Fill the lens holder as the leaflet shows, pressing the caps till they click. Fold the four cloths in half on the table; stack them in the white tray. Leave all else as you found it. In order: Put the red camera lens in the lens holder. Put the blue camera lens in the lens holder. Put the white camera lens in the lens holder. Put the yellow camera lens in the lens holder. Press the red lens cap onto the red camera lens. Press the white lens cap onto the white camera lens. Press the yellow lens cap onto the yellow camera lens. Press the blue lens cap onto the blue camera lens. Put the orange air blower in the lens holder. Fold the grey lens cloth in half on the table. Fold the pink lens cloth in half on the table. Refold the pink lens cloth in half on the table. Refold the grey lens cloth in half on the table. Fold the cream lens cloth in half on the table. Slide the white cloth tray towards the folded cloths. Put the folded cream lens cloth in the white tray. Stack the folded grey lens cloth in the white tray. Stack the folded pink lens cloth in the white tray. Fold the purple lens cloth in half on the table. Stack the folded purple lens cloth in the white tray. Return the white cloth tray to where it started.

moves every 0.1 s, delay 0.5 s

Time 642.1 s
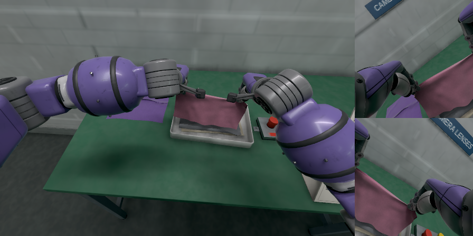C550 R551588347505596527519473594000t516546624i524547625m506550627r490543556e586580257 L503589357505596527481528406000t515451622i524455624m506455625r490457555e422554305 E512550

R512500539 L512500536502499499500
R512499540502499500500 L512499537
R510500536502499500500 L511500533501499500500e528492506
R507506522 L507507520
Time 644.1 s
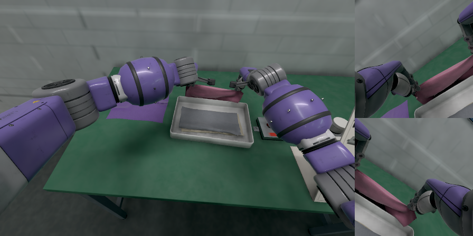C550 R561606375504596527515473595000t516546624i524547624m506550626r490543556e579577266 L513606382504596526485527405000t515451622i524455624m506455625r490457555e441560307 E512550

R498506483495500501500 L497507483496500501500
R498506483496500501500 L497507483496500501500
R498506484496500501500 L498506484496500501500
R498507485495500500500 L498507485495500501500
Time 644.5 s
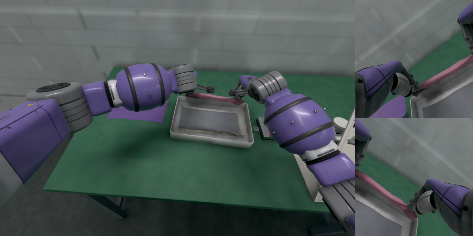C550 R560609367503597522515478596000t516546624i524547624m506550626r490543556e581579262 L512609374504598521485521403000t515451622i524455624m506455625r490457555e438560307 E512550

R497508485494500500500 L498508485494500501500
R497507486493500501500 L499507486493500501500
R497506486493500501500e505498498 L498507486493500501500e498498500
R498507487494500501500 L498507486494500501500
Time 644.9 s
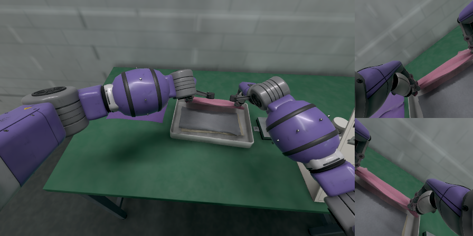C550 R559612359502599515515485598000t516547624i524546624m506550626r490543556e583581259 L510612366502599515485515402000t515451622i524455624m506455625r490457555e436562305 E512550

R499508486494500501500 L498507486494500501500
R499508488495500501500 L498507487495500501500
R498508490496500501500 L498507490496500500500
R498507491497500500500 L499507491496500500500
